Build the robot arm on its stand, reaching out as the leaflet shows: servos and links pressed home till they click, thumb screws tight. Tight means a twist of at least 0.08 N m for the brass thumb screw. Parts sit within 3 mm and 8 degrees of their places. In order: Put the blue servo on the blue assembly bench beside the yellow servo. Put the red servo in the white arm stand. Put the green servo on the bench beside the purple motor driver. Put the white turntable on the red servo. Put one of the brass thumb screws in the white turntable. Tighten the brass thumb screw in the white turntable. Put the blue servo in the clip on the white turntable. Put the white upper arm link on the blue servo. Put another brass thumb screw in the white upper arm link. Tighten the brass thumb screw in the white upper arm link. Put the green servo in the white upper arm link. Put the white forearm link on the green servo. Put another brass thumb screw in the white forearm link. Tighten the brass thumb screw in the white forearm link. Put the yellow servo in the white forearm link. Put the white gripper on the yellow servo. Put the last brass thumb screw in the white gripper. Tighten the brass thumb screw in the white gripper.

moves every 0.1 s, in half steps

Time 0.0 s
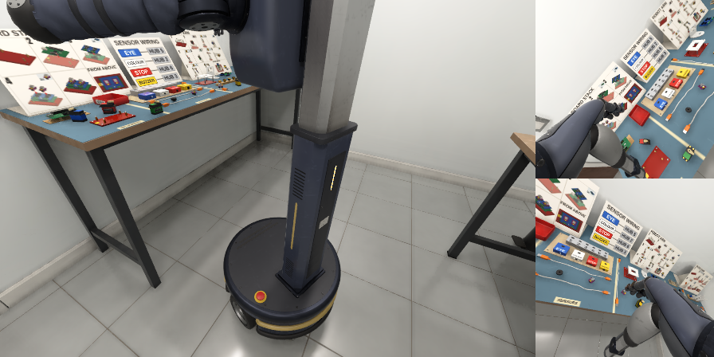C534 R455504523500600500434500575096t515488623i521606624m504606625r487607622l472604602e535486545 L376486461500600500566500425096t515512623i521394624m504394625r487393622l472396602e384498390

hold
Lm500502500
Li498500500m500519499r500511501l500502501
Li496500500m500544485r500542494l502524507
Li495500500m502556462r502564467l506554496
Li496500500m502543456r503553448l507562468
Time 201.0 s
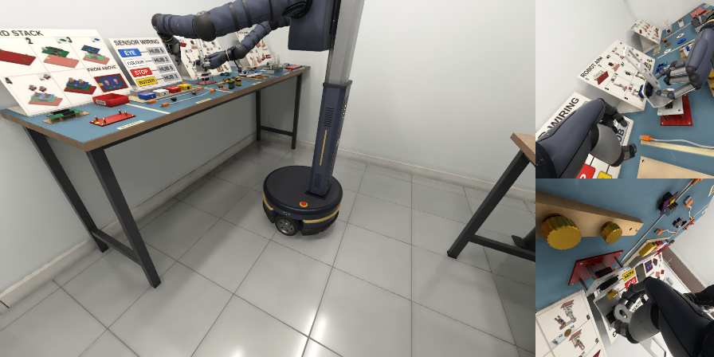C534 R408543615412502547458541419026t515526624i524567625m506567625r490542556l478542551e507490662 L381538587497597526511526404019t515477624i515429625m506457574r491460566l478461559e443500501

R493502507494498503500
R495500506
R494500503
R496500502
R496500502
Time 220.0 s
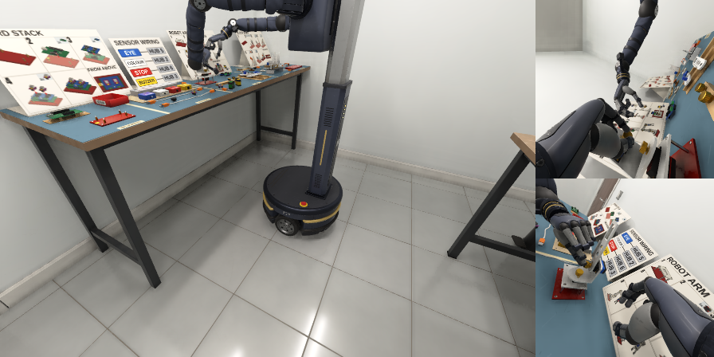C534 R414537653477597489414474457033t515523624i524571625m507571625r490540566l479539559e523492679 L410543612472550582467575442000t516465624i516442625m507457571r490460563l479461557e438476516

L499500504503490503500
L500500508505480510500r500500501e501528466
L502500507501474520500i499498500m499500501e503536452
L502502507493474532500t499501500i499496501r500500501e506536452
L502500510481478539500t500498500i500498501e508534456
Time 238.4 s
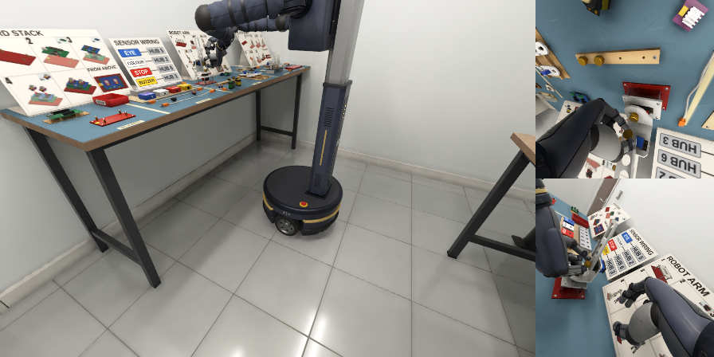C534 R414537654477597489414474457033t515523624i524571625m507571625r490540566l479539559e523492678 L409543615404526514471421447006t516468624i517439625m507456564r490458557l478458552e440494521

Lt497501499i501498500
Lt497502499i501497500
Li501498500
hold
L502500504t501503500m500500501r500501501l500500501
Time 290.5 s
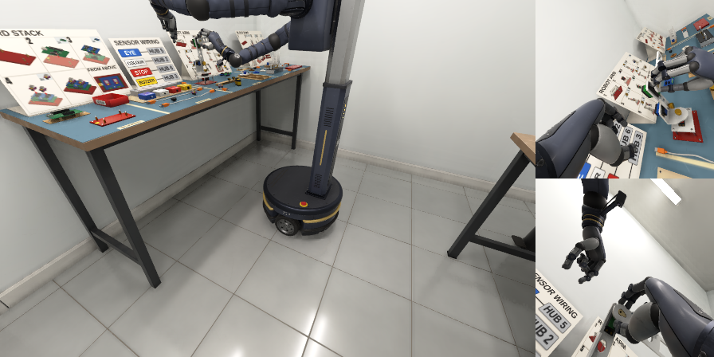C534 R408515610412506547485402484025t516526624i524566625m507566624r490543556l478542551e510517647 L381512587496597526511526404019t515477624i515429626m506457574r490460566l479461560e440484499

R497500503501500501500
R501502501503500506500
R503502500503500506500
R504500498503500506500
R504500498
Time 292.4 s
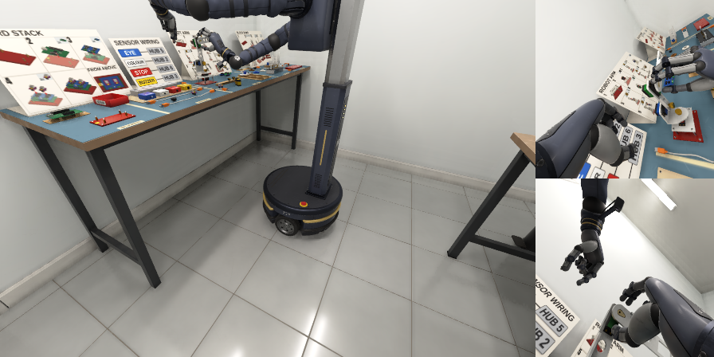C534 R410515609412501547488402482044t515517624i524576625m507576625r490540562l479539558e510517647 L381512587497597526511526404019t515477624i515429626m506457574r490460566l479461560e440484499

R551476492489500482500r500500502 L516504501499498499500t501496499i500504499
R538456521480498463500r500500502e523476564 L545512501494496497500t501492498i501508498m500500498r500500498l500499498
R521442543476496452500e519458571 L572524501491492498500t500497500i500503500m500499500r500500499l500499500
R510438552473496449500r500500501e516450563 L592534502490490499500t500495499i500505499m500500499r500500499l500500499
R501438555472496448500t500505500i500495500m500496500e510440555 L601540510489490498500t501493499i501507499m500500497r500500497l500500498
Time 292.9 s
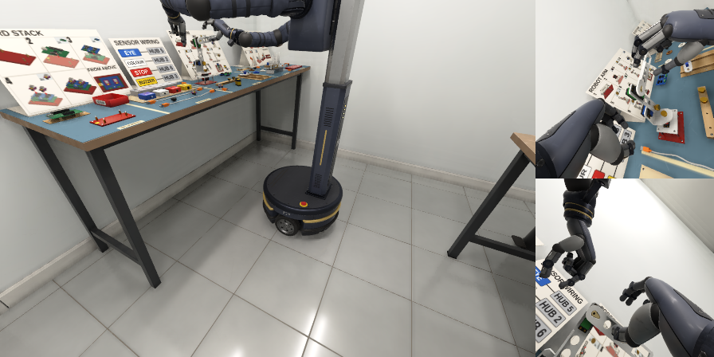C534 R418506614417535543460408496044t515517624i524576625m507576625r490541566l479539559e516510663 L392517587497598521516521404012t515472623i516434625m506457573r490460565l479460559e443484489

R497440554473494446500e505430548 L602544522490490496500t500503501i499497501m500500501r500500501l500501501
R497450560475490445500t500501500i500499500m499500500e509426546 L597550536490492496500i499495501
R499460567476484446500t500507499i500497499m500497499e519428547 L591552545490492496500m500500502r500500502l500500502
R500474575478478447500t500502500i500499500m500498500e532432551 L586554554490490496500m500500501
R499492585482470451500t500506499i499496500m500497500 L578558563490490496500i500499500
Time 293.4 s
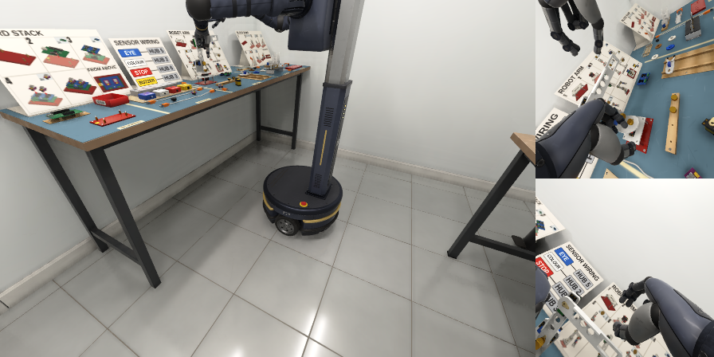C534 R419494630444579523420441508034t515523624i524571625m506572625r490541566l479539559e520491676 L419530595498599511525511404015t515475624i515432625m506457574r490460566l478461559e442484490

R502512591485460457500t501512498i499493499m500494499r500500497l500500498 L570562569491492498500
R501534595488452465500t500499500i500501500m500500501r500500501l500501500 L565562572491492498500
R500550592490450475500r500500501 L560560568491494498500
R501558585492452482500m500503501l500500501 L551556560493494499500
R502554566495458488500 L538552542496494499500
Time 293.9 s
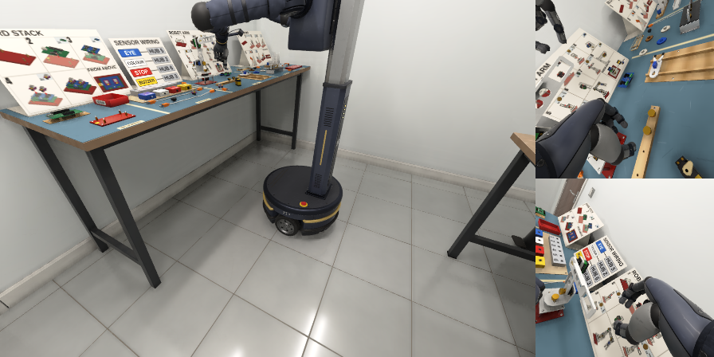C534 R420503656472596494408471472031t515524624i524571625m506570626r490540566l479539559e529486684 L439548615500600501533501405016t515475625i515431625m506457574r490460566l478461559e440493511

R501542547498466493500 L524548521
R501528525498478496500 L510534507
R502512510500490497500 L501514501500500500500
hold
hold
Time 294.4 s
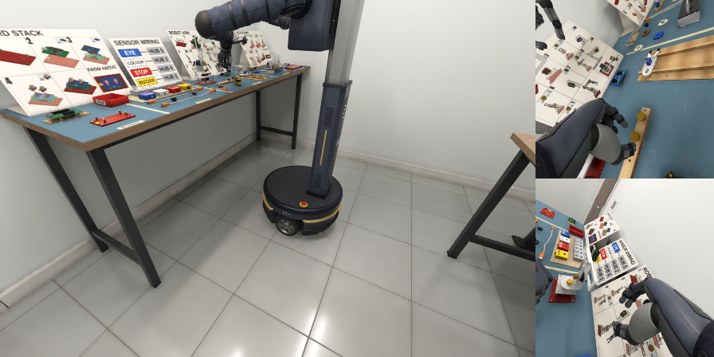C534 R420510663477597488414474456033t515523624i524571625m506571625r490540566l478539559e527489682 L442556618500600500534500406016t515475625i515431625m506457574r490460566l478461559e441498516

hold
L500500500
hold
R500500500
hold
L501508501
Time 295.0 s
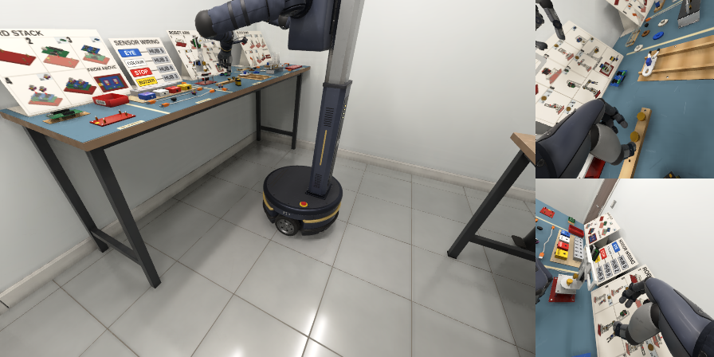C534 R420510663477597488414474456033t515523624i524571625m506571625r490540566l478539559e527489682 L442556618500600500534500406016t515475625i515431625m506457574r490460566l478461559e441498516

L500520503t500499500
L500524503t500494499i500504499
L500524500t500498500i500502500
L501522499t500495499i500504499
L501516499t500498500i500501500
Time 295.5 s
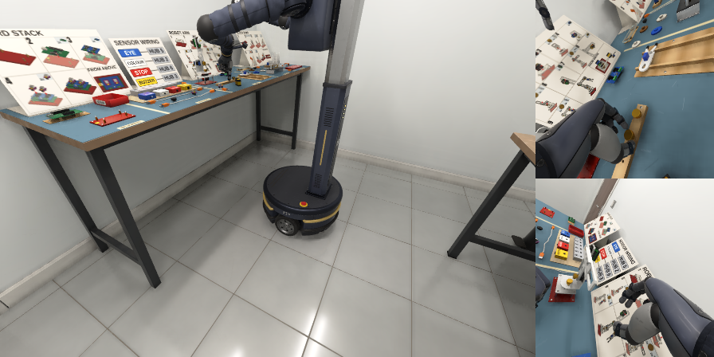C534 R420510663477597488414474456033t515523624i524571625m506571625r490540566l478539559e527489682 L442562619500600500534500406010t515471624i515434625m506457574r490460566l478461559e442501516

L500508500t500496500i500503500
L500504500
L501502501i500503500
Lt500496499i500504499
L500500500t501485495i502514495m500500498r500499498l501500498
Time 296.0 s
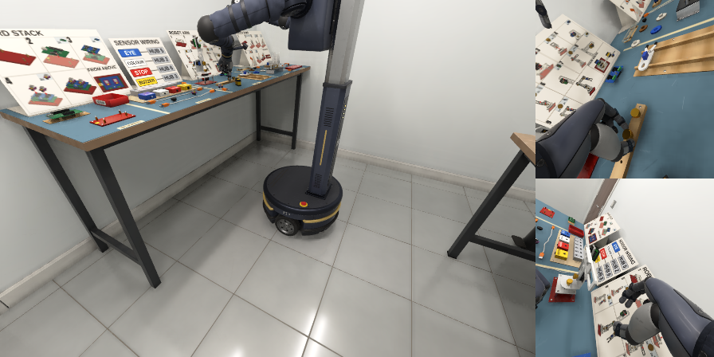C534 R420510663477597488414474456033t515523624i524571625m506571625r490540566l478539559e527489682 L442563619500600500534500406007t515468624i515437625m506457574r490460566l478461559e442502516

Lt503476490i504522491m500500497r500500497
Lt503477491m500500497l501499497
Li504521492m500500497r500500497
Lt503477491i503523491m500500497r500500497l501500498
Lm500500497l500500498
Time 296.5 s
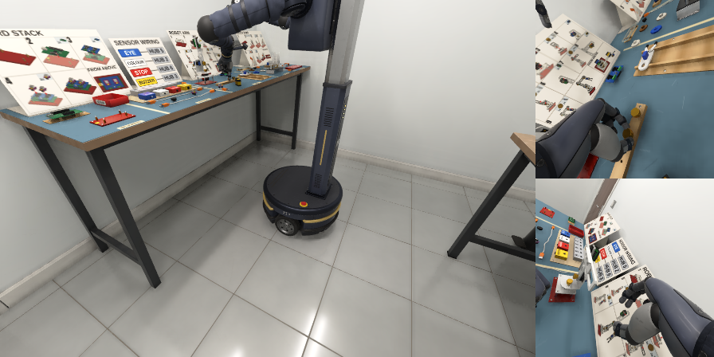C534 R420510663477597488414475456033t515523624i524571625m506571625r490540566l478539559e527489682 L442563619500600500534500406004t515466623i517438625m507457569r490460561l479460556e442502516

Lt503478492i501522491m500500497r500500497l500500498
Lt503480492i502520492m500500497l500500498
Lt503481493i503517493m500500497r500499497l500499498
L500498500t503484495i503515495m500500497l500499498
L500486500500500503500t502485495i502514495l500499498
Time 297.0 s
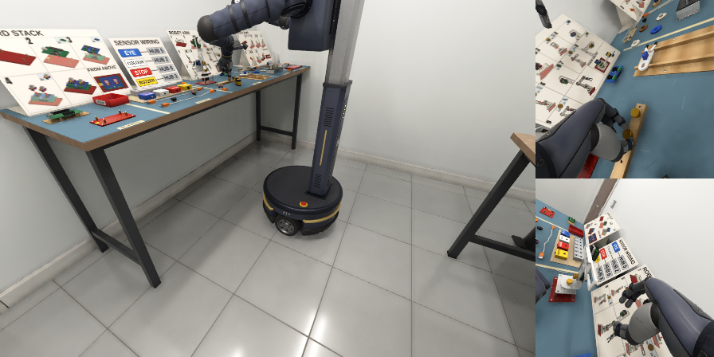C534 R420510663477597488414474456033t515523624i524571625m506571625r490540566l478539559e527489682 L442563619500600500534500406004t515467624i516438625m507456565r491459558l479459553e442502516

L499468499t502486495m500499498r499499498
L495454493505500510500i502513495l500499499
L492446490509500519500r499499499
L488446486516502530500t502484495i503515495m500499499r500498499
L485452484519502539500t502481493i502518493e501496460
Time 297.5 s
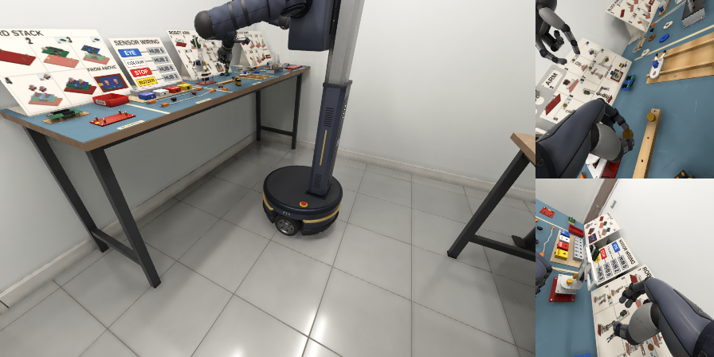C534 R420510663477597488414474456033t515523624i524571625m506571625r490540566l478539559e527489682 L439549617481598509532515406005t515467623i516438624m507455563r490458556l478458551e441499511

R499500499 L482458478522502544500t503479492i503521492
R500498500 L482458478524502546500
L483460480524502546500
L482460478522502547500
L479460478522502547500t502480493i502520493
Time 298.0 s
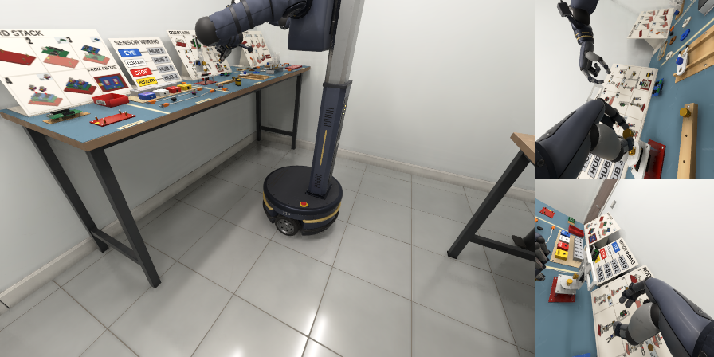C534 R420510663477597488414474456033t515523624i524571625m506571625r490540566l478539559e527489682 L432537612442576530516546413005t516466623i516438624m507455562r490457556l478458551e445504498

L479460478524502548500e520524456
L476460479524502548500t502481493i503518493
L475460480525504547500t502483494i503516494
R500500500 L474462482524502546500t501485495i502514495
L474464482522502547500t501486496e521522476
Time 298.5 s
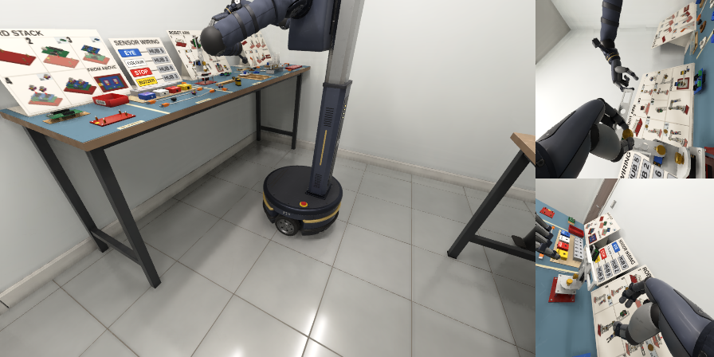C534 R420510663477597488414474456033t515523624i524571625m506571625r490540566l478539559e527489682 L426525607419540543492565424005t516467624i516438625m507455562r490457556l478458551e451511488

L475466483522502544500t501487496i502513496e516516482
L477470484519502539500e511510488
L471478493514502532500t501487496i502512496
L465482503511502524500t501488496
L468490509506500514500
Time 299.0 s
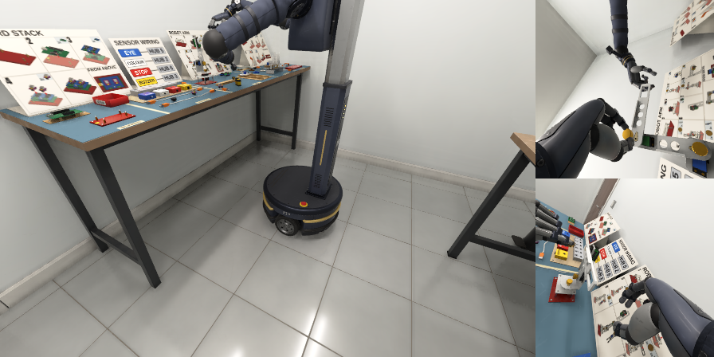C534 R420510663477597488414474456033t515523624i524571625m506571625r490540566l478539559e527489682 L417516605413503549467569436006t515467624i515438625m507455562r490457556l478458551e453513486

L478496510
L489500506t501487496i502513496
L494498503
Lt501486496
L499500501
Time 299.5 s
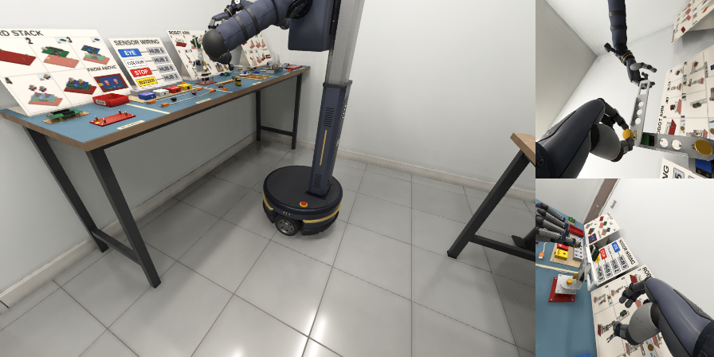C534 R420510663477597488414474456033t515523624i524571625m506571625r490540566l478539559e527489682 L414515606412502548466569436005t515467624i515438625m507455562r490457556l478458551e453513488

hold
L500500500t501487496
hold
Lt501488496i502512496
L500500500501500501500t501489496
L496502502505496507500
L493504505506490511500
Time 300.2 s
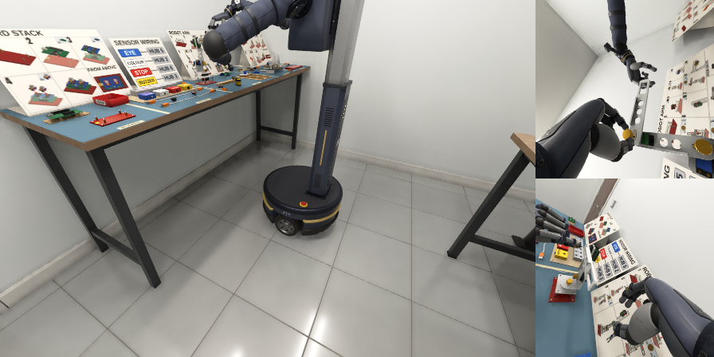C534 R420510663477597488414474456033t515523624i524571625m506571625r490540566l478539559e527489682 L414515606412501548466569436006t515467624i516438625m507455562r490457556l478458551e453514489

L492504506505492507500t501486496i502514496
L493502505t501484495i502516495
L496500502t501483494i502516494
L496498502t501483495i503516494
Lt501485496i502515495
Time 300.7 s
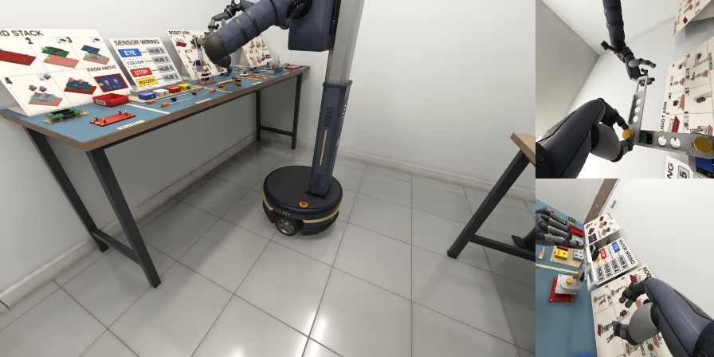C534 R420510663477597488414474456033t515523624i524571625m506571625r490540566l478539559e527489682 L412516607410496544466570437005t515467624i515438625m507455562r490457556l478458551e453516492

L499500501t501486496i502514496
Li502513496
Lt501487496i502512496
Lt501490497i502510497
Lt501491497i501509497
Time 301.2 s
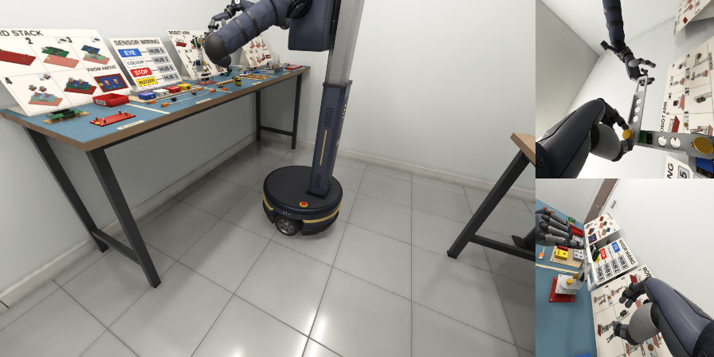C534 R420510663477597488414474456033t515523624i524571625m506571625r490540566l478539559e527489682 L412516607410496544466570437006t515467624i516438625m507455562r490457556l478458551e453516492

Lt501492498i501507498
L501498499
L504498498500502500500t501490497i502509497
L504498498i502510497
L501498501
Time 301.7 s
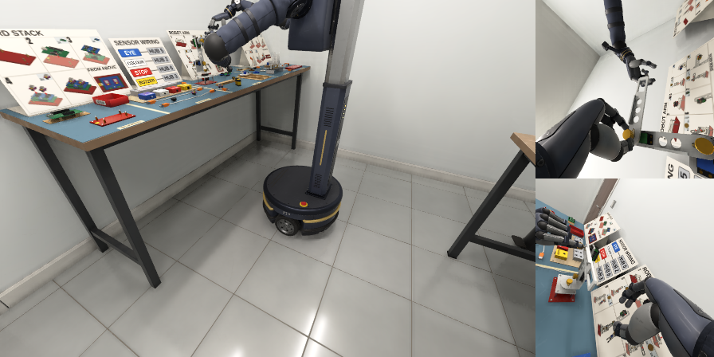C534 R420510663477597488414475456033t515523624i524571625m506571625r490540566l478539559e527489682 L412516607411496545465570437006t515468624i516438625m507455562r490457556l478458551e453516491

L499498501t501489497i501511497
L497498503t501488497
L497500500
L499502499t501489497
L497502497t501490497i502510497
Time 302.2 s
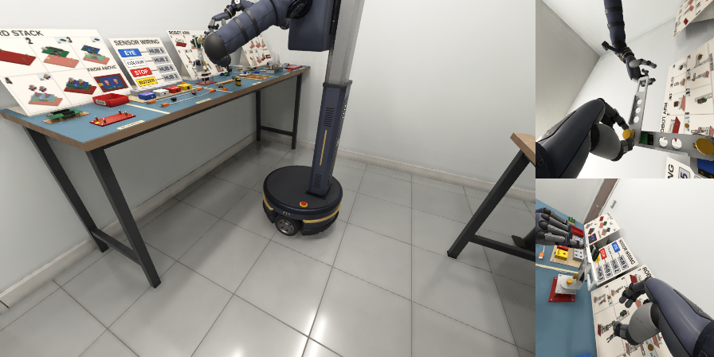C534 R420510663477597488414474456033t515523624i524571625m506571625r490540566l478539559e527489682 L412516607411496545465570437006t515467624i515438625m507455562r490457556l478458551e453516491

L496504499t501492498i502508498
L497502500t501493498i501507498
L497500503t500494498
Li500506498m500500501r500500501
hold
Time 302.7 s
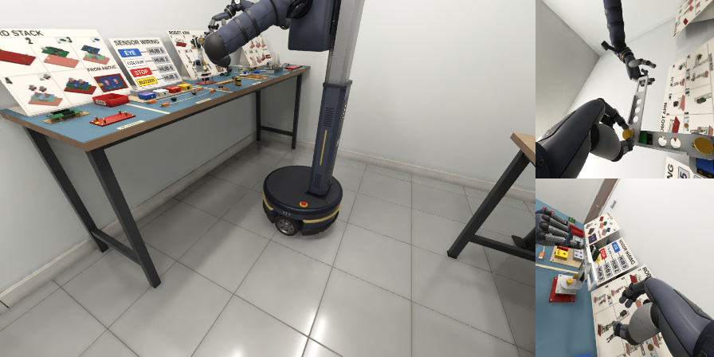C534 R420510663477597488414474456033t515523624i524571625m506571625r490540566l478539559e527489682 L412516607411496545465570437006t515468624i515438625m507455562r490457556l478458551e453516492

Lt501492498i501508498
Lt502489497i502512496
Lt501487496i502514495
Li502513496r500500499
Lt501486496i502513496
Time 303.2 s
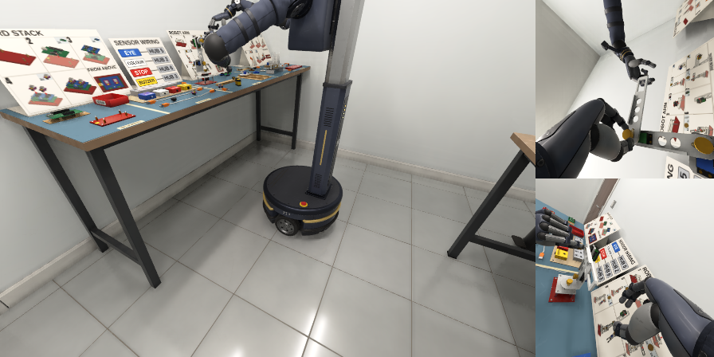C534 R420510663477597488414474456033t515523624i524571625m506571625r490540566l478539559e527489682 L411516607411496545465570437006t515467624i515438625m507455563r490457557l478458551e453516492

L500500500499502499500t501485496i502514496
L503500497499504499500
L503502497499504499500t501487496i502514496
Lt501489496i502512496
Lt501492497i501509497m500500499
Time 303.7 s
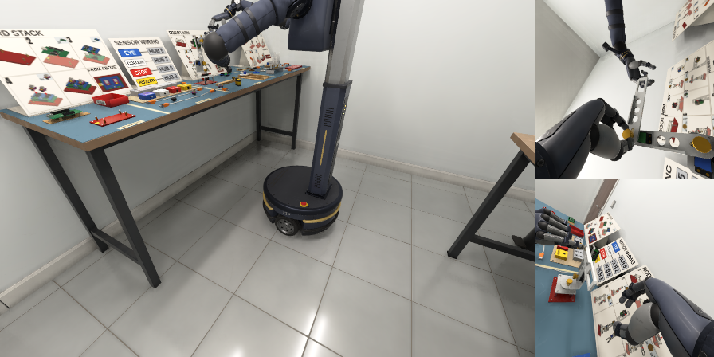C534 R420510663477597488414475456033t515523624i524571625m506571625r490540566l478539559e527489682 L412516607412497547464569437005t515467624i515438625m507455563r490457556l478458551e453515490

L499500501t501494498i501507498
L497498503t501493498
Lt501489497i501510497
L500498503t501488497i502510497m500500501
L502496504i502511497
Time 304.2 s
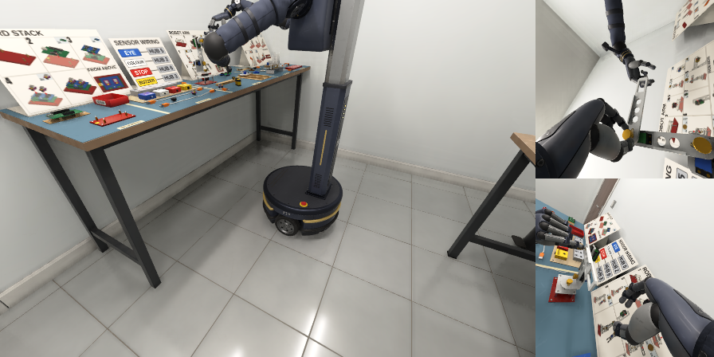C534 R420510663477597488414474456033t515523624i524571625m506571625r490540566l478539559e527489682 L412516607412497547464569437006t515468624i515438625m507455562r490457556l478458551e452515491

L499498504
Lt501489497
L499500499t501490497i501509497
L500502500t501492498i501508498
Lt501493498i501507498
